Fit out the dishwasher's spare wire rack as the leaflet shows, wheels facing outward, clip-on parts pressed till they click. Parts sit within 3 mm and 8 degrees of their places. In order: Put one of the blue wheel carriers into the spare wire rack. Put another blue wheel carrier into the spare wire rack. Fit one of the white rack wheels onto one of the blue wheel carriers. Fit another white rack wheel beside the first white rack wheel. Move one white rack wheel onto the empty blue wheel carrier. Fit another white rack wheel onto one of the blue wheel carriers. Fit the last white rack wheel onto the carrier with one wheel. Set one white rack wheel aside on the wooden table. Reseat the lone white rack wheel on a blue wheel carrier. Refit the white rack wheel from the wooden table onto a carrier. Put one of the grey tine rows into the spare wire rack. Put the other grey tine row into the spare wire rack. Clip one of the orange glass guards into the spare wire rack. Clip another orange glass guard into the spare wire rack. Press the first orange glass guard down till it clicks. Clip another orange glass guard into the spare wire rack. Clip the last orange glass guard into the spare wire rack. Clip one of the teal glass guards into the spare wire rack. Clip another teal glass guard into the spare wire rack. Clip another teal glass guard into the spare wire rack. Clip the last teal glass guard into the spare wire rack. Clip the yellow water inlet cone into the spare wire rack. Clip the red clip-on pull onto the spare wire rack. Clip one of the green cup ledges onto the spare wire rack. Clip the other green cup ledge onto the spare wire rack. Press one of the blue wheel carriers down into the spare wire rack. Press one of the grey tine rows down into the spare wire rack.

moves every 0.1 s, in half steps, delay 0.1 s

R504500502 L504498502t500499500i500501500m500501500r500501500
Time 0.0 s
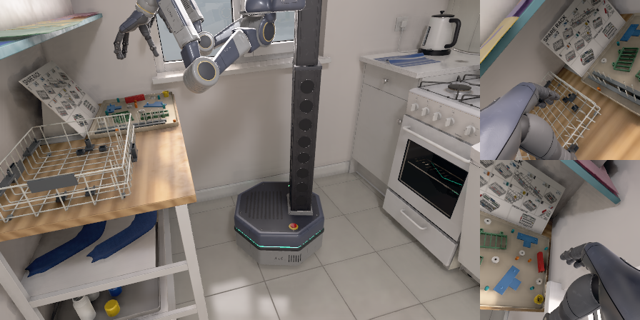C530 R403538634500600500401500510096t515488623i521606624m504606625r487607622l472604602e459553613 L413543511500600500600500490096t515512623i521394624m504394625r487393622l472396602e469556480

R513504506e505502489 L505502504t500495501i500502501r500504500l500502501
R526514515e512506475 L505510507499500502500t500478504i500512503m500509500r500507500l500505503e510506494
R545526522e518512462 L508520511500500504500t500492501i500508501m500508500r500505500l500505503e519512487
R564538529e526516455 L510530511t500496500m500505500r500505500l500506503e527516484
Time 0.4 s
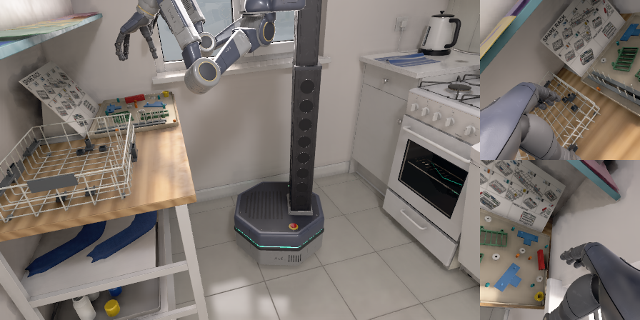C530 R406540635500600500401500510096t515488623i521606624m504606625r487607622l472604602e460553610 L413545512499600500600501490084t515500626i521402626m504399625r488399622l472399604e470557479

R573544533e529516454 L512534512501500503500t500497498i500507499m500509500r500512500l501509504e533516483
R574544536e528514460 L513534515500500504500t500499500i499500500m500503500r500507500l500505502e535516483
R574544536e524512469 L514536518500500504500t500485501i500507501m500506500r500506500l500504502e535516483
R571544537e519508474 L515536516500500504500t500495500i500505500m500506500r500505500l500503501e537514482
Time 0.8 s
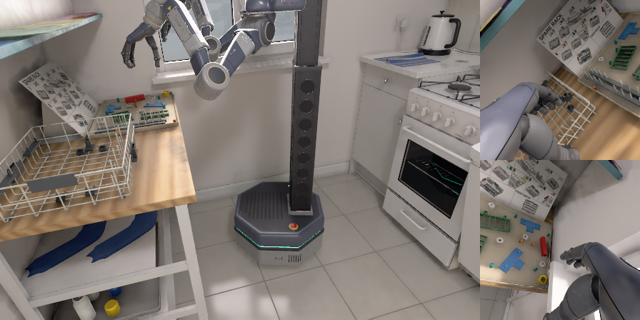C530 R421550642499600500401499510096t515488623i521606624m504606625r487607622l472604602e466557601 L416552514497600500599503490075t515497625i521407626m504407625r488408622l472408608e477560475

R569544536e518506477 L513536515500500504500t500493499i500508499m500512500r500512500l500510501e532520489
R570542534e515494474 L513536515503500504500t500496499i500507499m500512500r500512500l500513501e524528501
R570544534e516478468 L511534514503500504500t500492500i500509500m500512500r500512500l500512500
R571544532e514466467 L511534514500500504500t500490500i500512500m500512500r500512500l500510499
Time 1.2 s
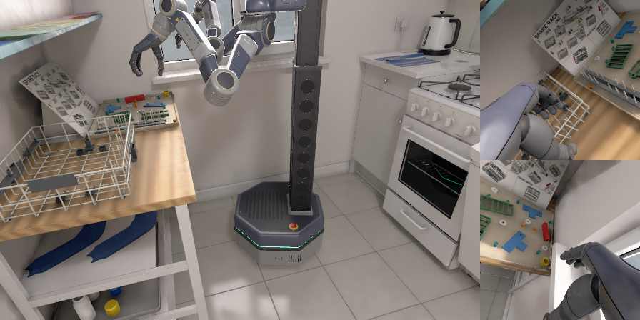C530 R436559649499600500401499510096t515488623i521606624m504606625r487607622l472604602e470558595 L418561518494600501599506490054t515487625i521417625m504419625r488421622l472420610e484565473

R563538530e508464475 L512528512t500491500i500512500m500512500r500512500l500510500
R548530525e500468487 L510522511499500502500t500490500i500513500m500512500r500511500l500511500
R530518517e498478495 L507512508t500490500i500511500m500505500r500505500l500505500
Lt500496500i500506500m500505500r500504500l500504500
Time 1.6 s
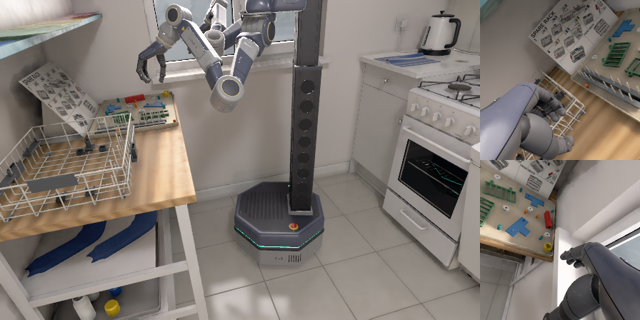C530 R448567655500600500401500510096t515488623i521606624m504606625r487607622l472604602e471550589 L420567520492600501599508490027t515475625i521432626m504434626r488435622l472433609e487571475

Lt500495500i500504500
Lt501490497i500506498m500504499
Lt500497500i500501500m500501500
hold
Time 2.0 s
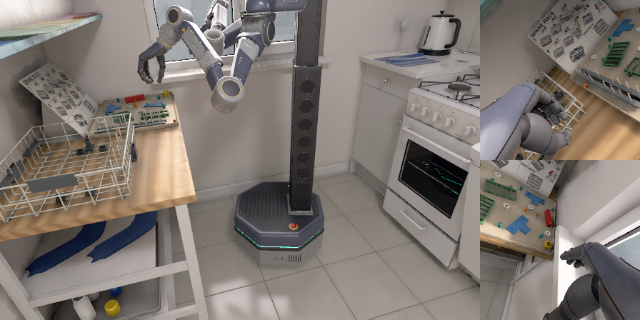C530 R449568655500600500401500510096t515488623i521606624m504606625r487607622l472604602e471549589 L420567520492600501599508490012t516466624i521440625m504438625r488437622l472435609e488572475

Lt499503501
R505500504 L503498504
hold
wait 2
B504501505
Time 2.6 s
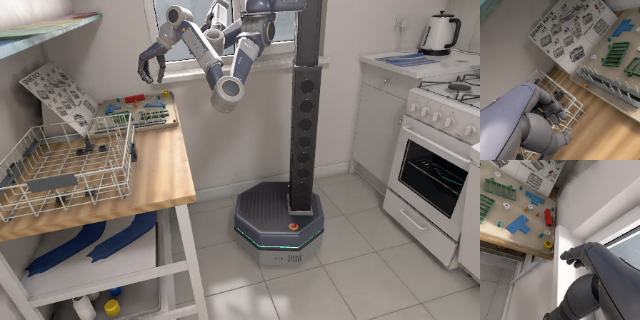C530 R449568655500600500401500510096t515488623i521606624m504606625r487607622l472604602e471549589 L420567520492600501599508490016t515468625i521438626m504438626r488437622l472436609e488572475

B513503518
B525505535
B537508550
B544511561
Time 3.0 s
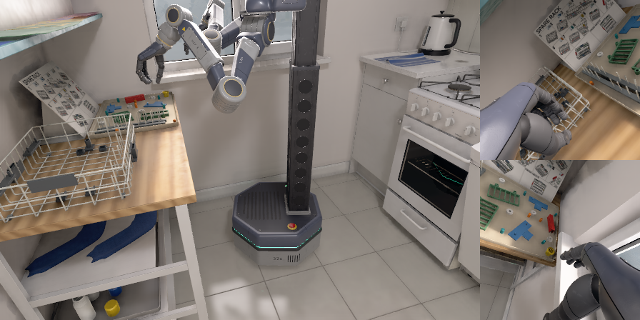C530 R441567650499600500400499505096t515488623i521606624m504606625r487607622l472604602e465549585 L419566513491600500600509496016t515468625i521438626m504438626r488437622l472436609e488572471

B547512566
B546511564
B542510558
B534508547
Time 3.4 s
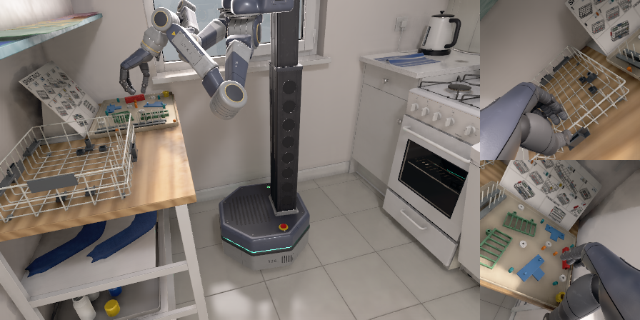C530 R408568625500600500401501486096t515488623i521606624m504606625r487607622l472604602e446549567 L412567487492600499599508514016t515468624i521438626m504438626r488437622l472436609e490572460

L508496506499500502500 B522505531
L506496505 B510502514
hold
L505494507
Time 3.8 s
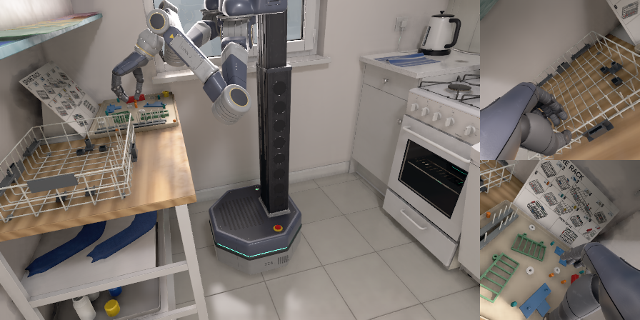C530 R394568610500600501403501476096t515488623i521606624m504606625r487607622l472604602e437549556 L412567472492600498597508524016t515468624i521438626m504438626r488437622l472436609e492572454

hold
hold
hold
hold
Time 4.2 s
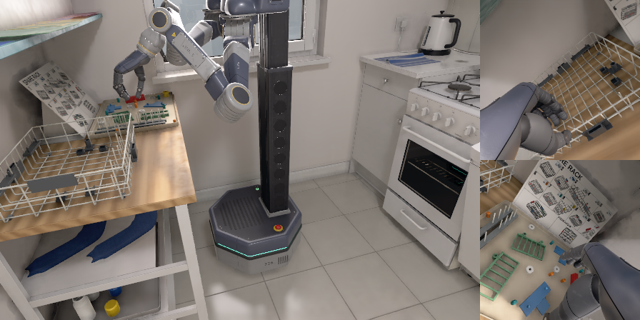C530 R395567611500600500403500476096t515488623i521606624m504606625r487607622l472604602e438549556 L413567473492600497597509524016t515468624i521438626m504438626r488437622l472436609e492572454

hold
hold
L488502512503500504500
L470506521506498505500t500499500i500501500m500501500r500501500l500501500
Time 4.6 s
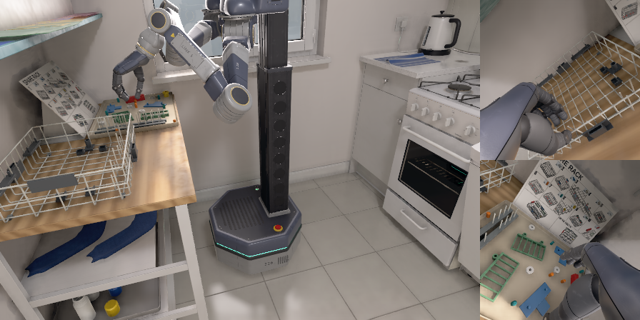C530 R394568611500600500403500476096t515488623i521606624m504606625r487607622l472604602e438549556 L413567473492600498597509524016t515468624i521438626m504438626r488437622l472436609e492572454

L450510534510498507500
L438512541511496510500i500502500r500502500l500502500
R501500503 L435514547512496512500t500499500m500502500
L435514547512496512500m500501500r500502500
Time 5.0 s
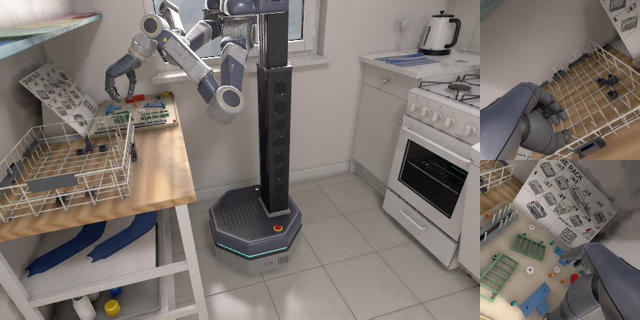C530 R394568610500600500403500476096t515488623i521606624m504606625r487607622l472604602e438549556 L402569480487599504596512527014t515468625i521439626m504439626r488439622l472437609e485574456

L436514545514496513500t500494498i500504498m500502499e465514521
L436516545514496513500t500499500i500502500m500501500l500501500e467512522
L436514545514496513500t500495498i500503499m500502499r500501500
L436512545512496512500t500500501i500500501m500502500r500502500l500502500
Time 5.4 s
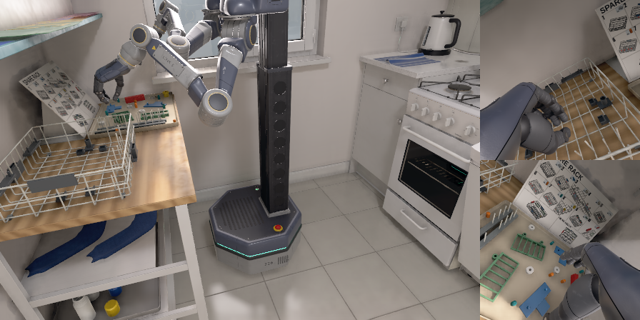C530 R394568611500600500403500476096t515488623i521606624m504606625r487607622l472604602e438549556 L388573490478597514594517531008t515464624i521442625m504440625r488440622l472438609e477577461

L434512546512496512500t501493498i500503499m500502499r500501500
L433512548514496513500t500501501i500500501m500501500r500501500l501502500
L434516546514496513500t500497499i500503499m500501500
L436522545512496512500t501491497i500506498m500503499e473512529
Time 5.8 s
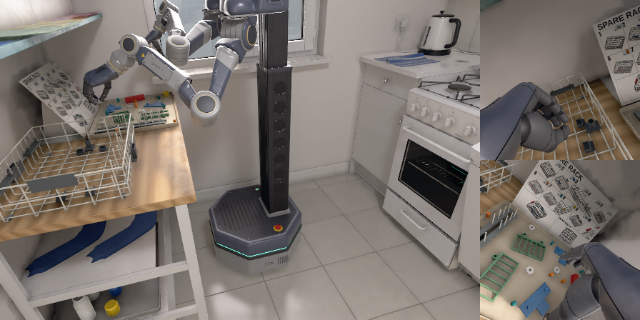C530 R394568611500600500403500476096t515488623i521606624m504606625r487607622l472604602e438549556 L372576500469592522591522535002t516460623i521444625m504443624r488442622l472440609e469580467

L438526546511498514500t500502501i500499500m500500501e477512529
L437528547511498514500e478514532
L438530546511498514500m500499501e477514533
L439530544511498514500
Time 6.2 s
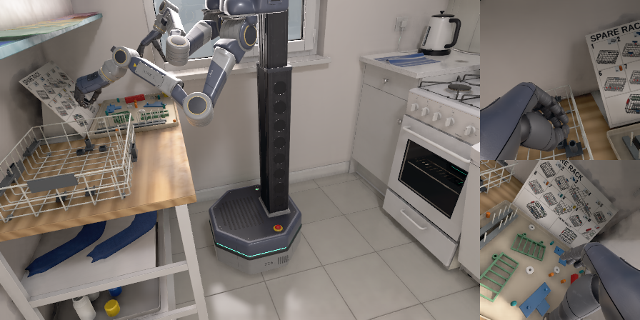C530 R394568611500600500403500476096t515488623i521606624m504606625r487607622l472604602e438549556 L358581510461587530588527539003t516461624i521444625m504443625r488442622l473441609e463582474

L439528544511500514500
L439528544511500514500
L438528541511498514500
L439526539511498514500
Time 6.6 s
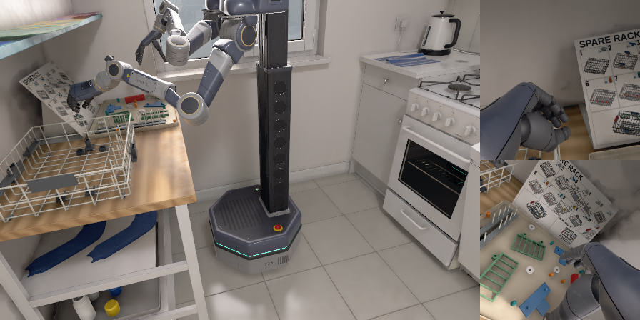C530 R394568611500600500403500476096t515488623i521606624m504606625r487607622l472604602e438549556 L343588520453580537585532541005t515463624i521443625m504443625r488442622l473441609e458584481

L450524534509498513500
L466518524506498510500
L483508512
hold
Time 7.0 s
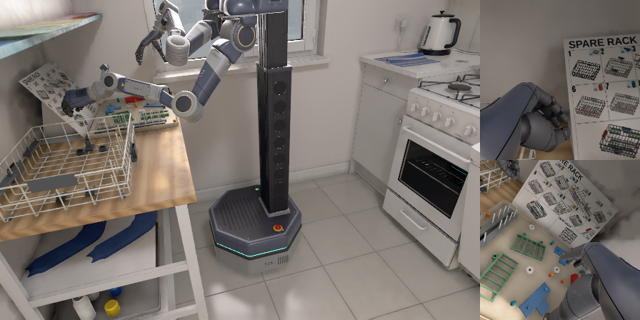C530 R394568611500600500403500476096t515488623i521606624m504606625r487607622l472604602e438549556 L332593527446573541582535544005t515463624i521443625m504443625r488442622l473441609e453585489

hold
hold
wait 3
L503498499
hold
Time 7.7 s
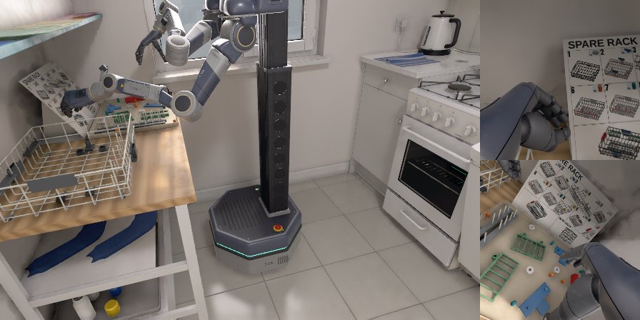C530 R394568611500600500403500476096t515488623i521606624m504606625r487607622l472604602e438549556 L331593527445573541582536545005t515463624i521443625m504443625r488442622l473441609e452585490

hold
hold
L496498518
L492498536e481492515
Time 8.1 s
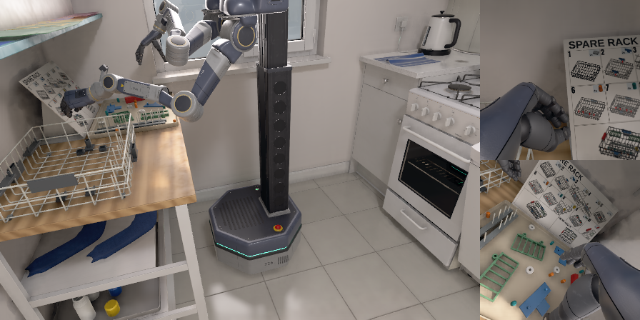C530 R394568611500600500403500476096t515488623i521606624m504606625r487607622l472604602e438549556 L331593527445573541582536545005t515463624i521443625m504443625r488442622l473441609e452585489

L486496557499500502500e474490527
L481496571e469488541
L481494577499500502500e468484549
L479492576e467482551
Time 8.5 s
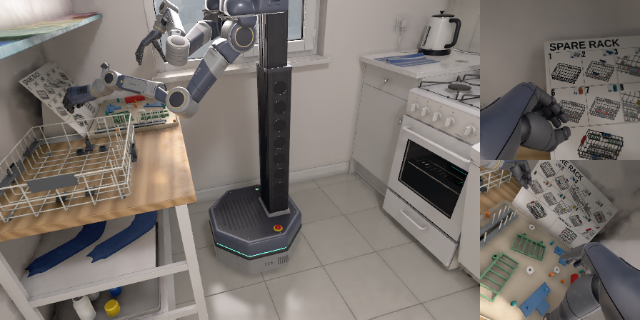C530 R394568611500600500403500476096t515488623i521606624m504606625r487607622l472604602e438549556 L327593540445573541582537545005t515463624i521443625m504443625r488442622l473441609e447583495

L478494578499500502500e465480554
L476496577e466476557
L477496575498500504500e470470559
L480494575e471468559
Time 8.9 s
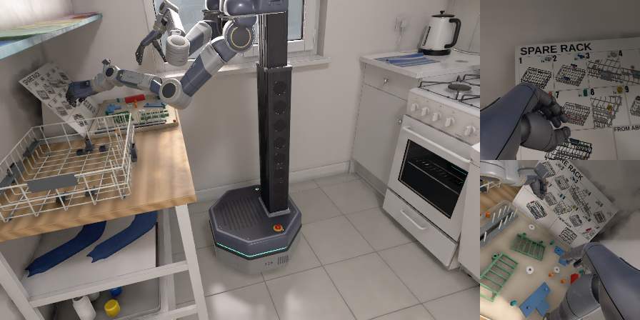C530 R394568611500600500403500476096t515488623i521606624m504606625r487607622l472604602e438549556 L322592557444572541581538544005t515463624i521443625m504443625r488442622l473441609e440578507

L484494561
L490496544
L497498521
hold
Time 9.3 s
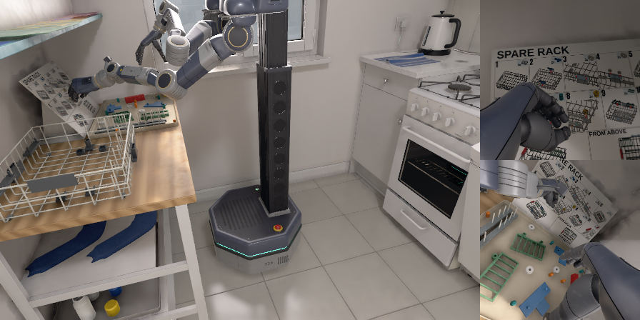C530 R394568611500600500403500476096t515488623i521606624m504606625r487607622l472604602e438549556 L318591569444572541581539544005t515463624i521443625m504443625r488442622l473441609e435573518

L503498499
hold
hold
Ri499500500m500493500r500499500
Ri497500500m500467494r500480501l501492504
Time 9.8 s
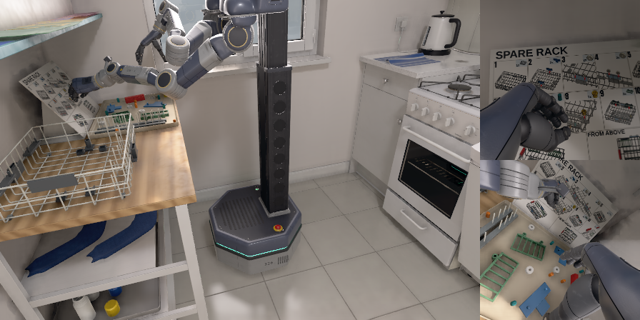C530 R394568611500600500403500476096t515488623i521606624m504606625r487607622l472604602e438549556 L318591569444572540581539544005t515463624i521443625m504443625r488442622l473441609e435572519

Ri495500500m501445473r501448487l503463506
Ri495500500m502450457r502438457l507439486
Rm502473461r502459447l506447460
Rl504474456
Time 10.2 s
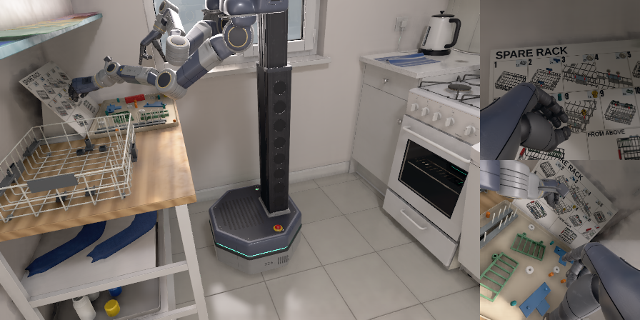C530 R394568611500600500403500476073t515488623i516605624m505547591r489544593l477551599e438549556 L318591569444572540581539544005t515463624i521443625m504443625r488442622l473441609e435572519

Rm500497492r501499488l500497474
Rm500500495r500500498l500500492
Rr500500498l501500498
Rr500500496l501500496
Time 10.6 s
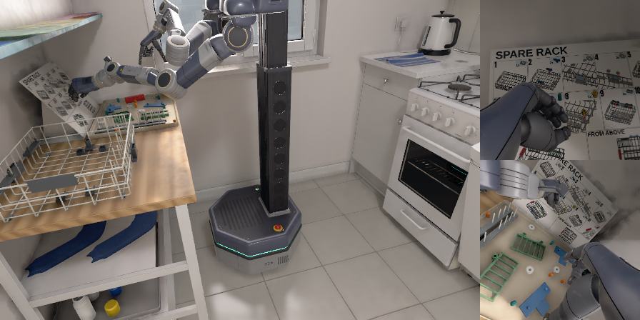C530 R394568611500600500403500476071t515488623i515605624m506543576r490540569l478538563e438549556 L318591569444572540581539544005t515463624i521443625m504443625r488442622l473441609e435572519

Rm500500499r500500498l500501497
R502500501t500501500i500499500r500500498l500500498 L504498497
R501506503500502500500l500500499e504498497 L513492486498502499500
R499514506500504500500t500503501i500498501e508494493 L526486473495506496500
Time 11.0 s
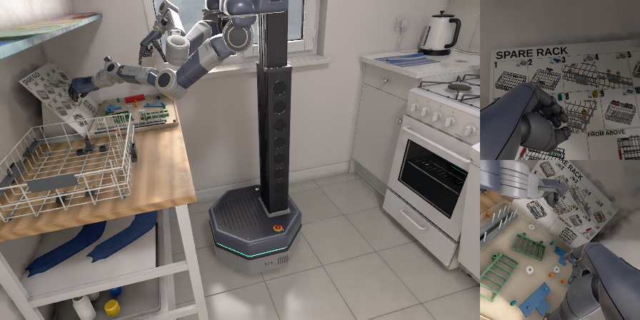C530 R394568611500600500403500476070t515489623i515605624m506544574r490540566l479539560e438549556 L318591569444572540581539544005t515463624i521443625m504443625r488442622l473441609e435572518

R497524510500506500500e511488492 L542480458493512492500
R496532513500508500500t500504501i500496501e511486490 L554476448489516490500
R496534513500508500500e509498495 L558474444487518489500
R495534515502508501500t500504500i500496500e504514500 L559474446488520488500
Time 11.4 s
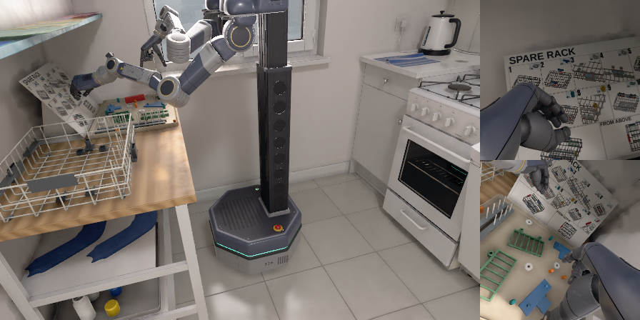C530 R393574613501600500402501481065t515492624i515601625m506544574r490540566l479539560e439547555 L328587559451578540587537534005t515463624i521443625m504443625r488442622l473441609e439576507

R494534517502508501500t500508502i500491502m500500499 L560474449488520488500
R495532515499508502500t500503500i500496500m501500500 L559474451488520488500
R495532515499510502500t500507501i500492501m500500499 L559472451488520488500e520486441
R497534516500510500500t500517501i500483501m500500497r500501498l500500498 L559472451488518488500e519482442
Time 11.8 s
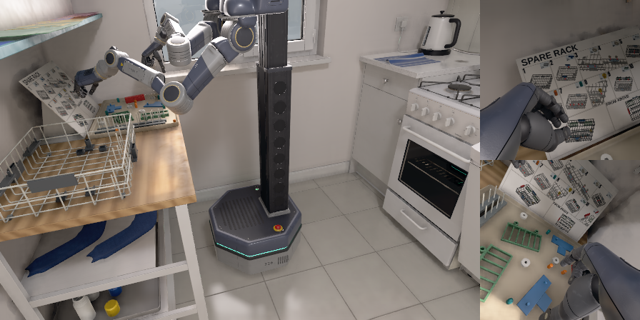C530 R391582617500600500401500487055t515498625i515594626m507544574r490540566l479539560e440550555 L341582548464585539593531518005t515463624i521443625m504443625r488442622l473441609e444578493

R495532515502508501500t500501499i500500499m500500501r500501500l501500500 L560470449488518488500
R495532515502508501500t500505500i500493500m500499500r500500499l500500499 L560470449488518488500
R495532515500508500500t500493499i500507499m500500502r500500502l500500501 L558474453488520488500
R495532515500508500500t500503500i500495500m499500500r500500501 L557478456487522489500
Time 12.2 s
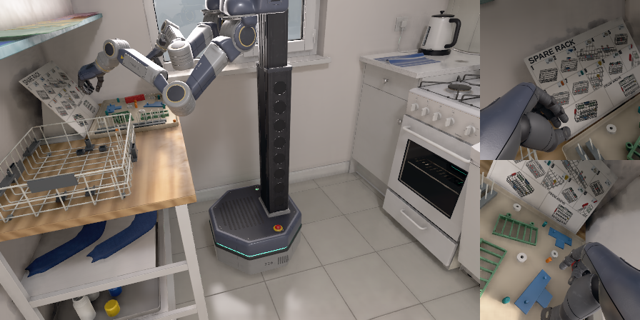C530 R390589620500600500400500493043t515506625i515585626m506543573r490540565l479539559e440554556 L354576537476590535597524503005t515463624i521443625m504443625r488442622l473441609e448575481

R494534517500508500500t500517499i501483498m500500498r500500498l500501498 L554484462486522493500
R493534514499510502500t500499499i500500494m500500501r500500501l501500500 L551490469483524494500
R492532516499510502500t500497495r500500501e503510504 L549494472480526495500
R494532517500508500500t501499498i500506501m500500501r500500501e500508504 L546494473480526495500
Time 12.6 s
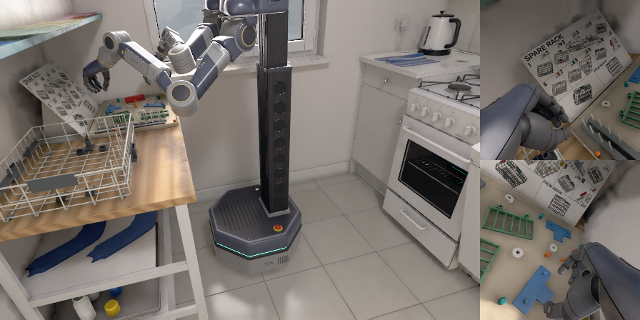C530 R388597623500600500400500500035t515511625i515579623m506543573r490540565l479539558e441558557 L366574529486595528597519484005t515463624i521443625m504443625r488442622l473441609e453573474

R496534518502508501500t501518497i501485500m500500497r500500497l500500498e499512506 L548496474482526496500
R494536517502508501500t500499496i500498492m500501500r500500501l500500501 L550496475482526496500
R494534517500508500500t499495493i499504492m500500501r500500501l500500501 L549494472482526496500e513480473
R495534515500508500500i499508493 L547492472483526494500
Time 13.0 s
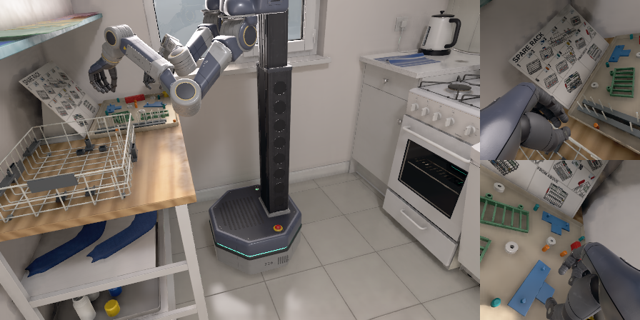C530 R386604626500600500400500506029t516515620i516577618m506544573r490540565l479539559e441560558 L376573522493598516592512463005t515463624i521443625m504443625r488442622l473441609e457570468

R495534515500508500500t499500491i500500493 L547494472483526494500
R493532514499508502500t501504492i501496493 L546494473482526496500
R497526512500508500500t501506495i501497499 L538494481484520497500
R498518508502506501500t500510498i501491498m500500497r500500498l500500498 L528494489488514497500
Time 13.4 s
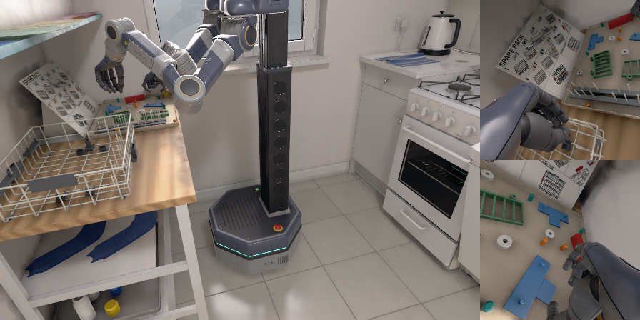C530 R385612629500600500401500512032t516513610i516579609m506543574r490540566l479539560e440564560 L386572516498600503583503445005t515463624i521443625m504443625r488442622l473441609e460566463

R498510504t500501497i500500498m500500501r499500500l501500500 L516498494
Rt500502500i500498498m500500499r500500499l500500499
Rt500496498i499505499m500500502r500500501l500500501
L501498503
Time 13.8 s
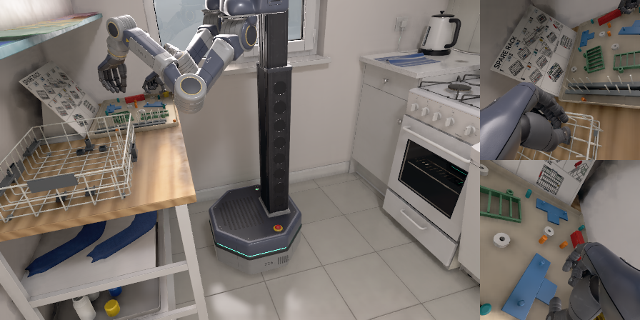C530 R384613630500600500401500514026t516518608i516576608m506543573r490540565l479539559e441565560 L389572514500600500581500441005t515463624i521443625m504443625r488442622l473441609e461565462

Rm500500501
hold
L501498503
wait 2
R501506503
R501516503 L503498504
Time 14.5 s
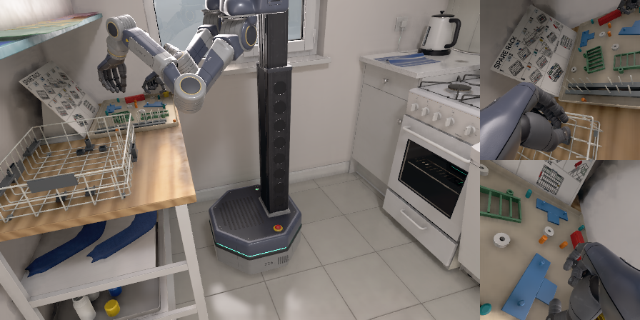C530 R384613630500600501401500514030t516516607i516579608m506543575r490540566l479539559e441565560 L389572514500600500581500441005t515463624i521443625m504443625r488442622l473441609e461565462

R501526503
R500532500e503508504
R501536503e503508504
R501536503
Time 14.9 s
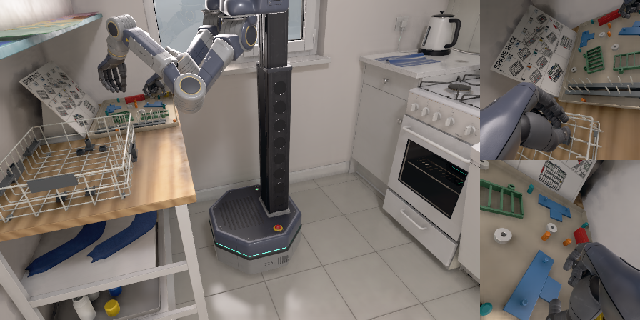C530 R384619630500600500401500514030t516516607i516579608m506543575r490540566l479539559e442567561 L389572514500600500581500441005t515463624i521443625m504443625r488442622l473441609e461565462

R502536501 L502500501
R501534503
R499526502
R499520502
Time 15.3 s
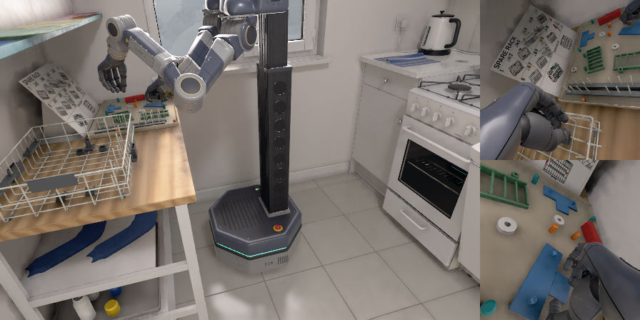C530 R384627630500600500401500514030t516516607i516579608m506543575r490540566l479539559e444570562 L389572514500600500581500441005t515463624i521443625m504443625r488442622l473441609e461565462

hold
hold
hold
Rt501503500i501495501
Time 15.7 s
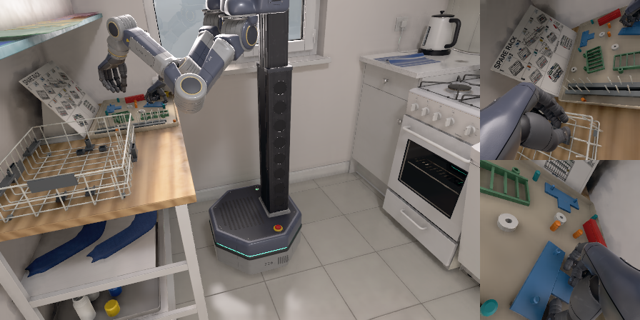C530 R384628630500600501401500514030t515516607i516579607m506543575r490540566l479539560e444571562 L389572514500600500581500441005t515463624i521443625m504443625r488442622l473441609e461565462

Rt501505500
hold
Rt501505500i500495500
Ri500495500
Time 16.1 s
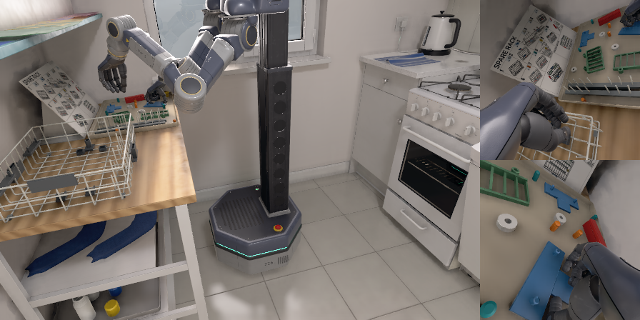C530 R383628630499600501401499514025t516519607i517575607m506543575r490540566l479539560e444571562 L389572514500600500581500441005t515463624i521443625m504443625r488442622l473441609e461565462

hold
R504504502t500499500i500499500m500500499
R504498502t500502499i500497499m500500497r500500498l500500498
R504492502t500503499r500500497l501500497
R502484501t501504499i501496499m500500497r500500497
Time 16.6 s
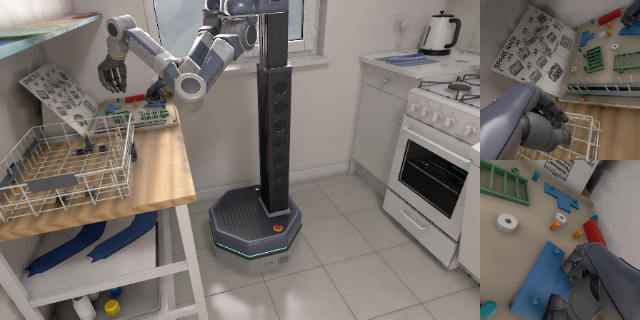C530 R383628630500600500401500514022t516520606i517572607m506543573r490540566l479539559e444571562 L389572514500600500581500441005t515463624i521443625m504443625r488442622l473441609e461565462

R502480501t501505499i501495499m500500497r500500497l501501497
R502480501m500500497r500500497
R502480501m500500497r500500497l500500498
R501478503m500500497r500500497l500500498e488484497
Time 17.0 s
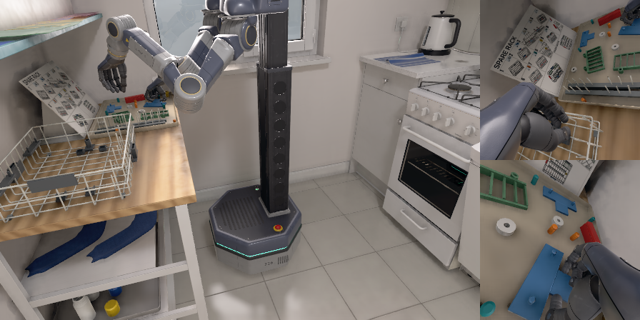C530 R383625630500600501401500514021t517521606i517572607m506544569r490540562l479540555e443570562 L389572514500600500581500441005t515463624i521443625m504443625r488442622l473441609e461565462

R501480503
R501488503m500500497r500501497l500501498
hold
R502498501
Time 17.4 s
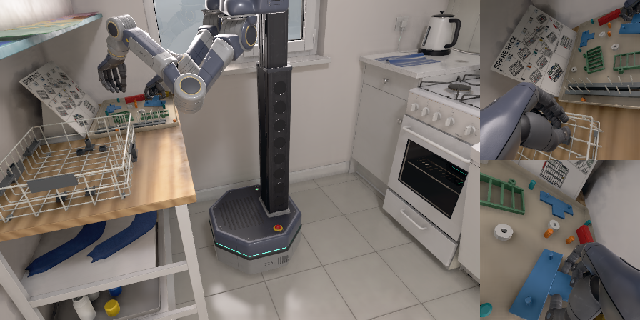C530 R383621630500600501401500514021t517521606i517572607m506544566r490540558l479540553e442567561 L389572514500600500581500441005t515463624i521443625m504443625r488442622l473441609e461565462

Rm500501498r500501499l500501499
hold
hold
R500500500m500501499r499501499
hold
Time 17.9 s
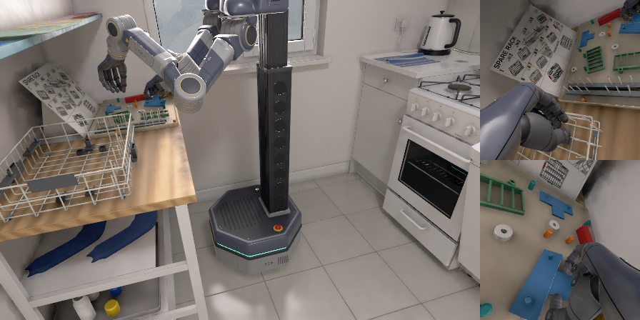C530 R383621630500600501401500514021t517522606i517572607m506545563r490542557l479541551e442567561 L389572514500600500581500441005t515463624i521443625m504443625r488442622l473441609e461565462

hold
hold
R502506501
R504514500
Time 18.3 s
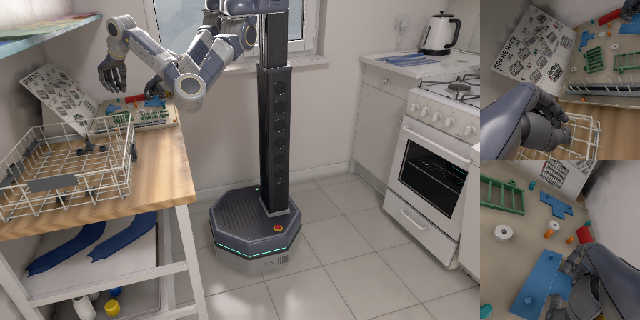C530 R383621630500600500401500514022t517522606i517572607m506545562r490542556l478542551e442567561 L389572514500600500581500441005t515463624i521443625m504443625r488442622l473441609e461565462

R504518502
R502520501
R502520501
R502516501t499503499i500496499
